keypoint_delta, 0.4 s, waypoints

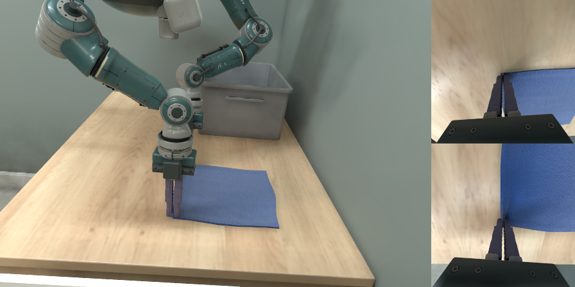R -50 432 599, 2 100 0, 100 -1 -5, 3. L -44 431 818, 0 99 -14, 100 0 -3, 4. Camera 447, 4 41 91, 100 -9 0

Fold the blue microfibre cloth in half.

R464494513501500503491501498 L499495510488501498497500503
